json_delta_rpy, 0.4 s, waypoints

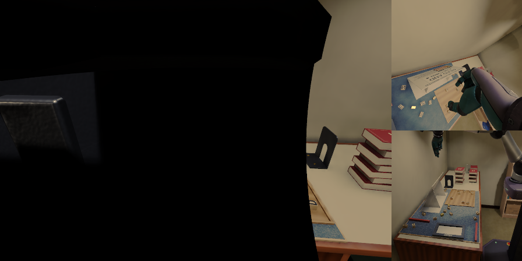R 684 67 522, -8 0 -100, 52 -85 -4, 26, tips 15 18 124, 15 76 125, 6 43 74, -10 40 67, -22 39 60. Base. Camera -75 -59 544, 89 8 -44, 9 -100 -1

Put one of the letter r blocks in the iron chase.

{"arm": {"position": {"x": -8.8, "y": 1.4, "z": -24.3}, "rotation": {"roll": 0.0, "pitch": -0.3, "yaw": 0.8}, "grip": 0.27, "thumb": {"thumb_x": 0.1, "thumb_y": -0.2, "thumb_z": 0.0}, "index": {"index_x": -0.5, "index_y": -0.2, "index_z": -0.3}, "middle": {"middle_x": -0.6, "middle_y": 0.1, "middle_z": -0.2}, "ring": {"ring_x": -0.1, "ring_y": 0.0, "ring_z": 0.2}, "little": {"little_x": 0.6, "little_y": 0.0, "little_z": 0.4}}, "base": {"forward": -0.1, "left": 0.0, "turn_left": 0.0}}
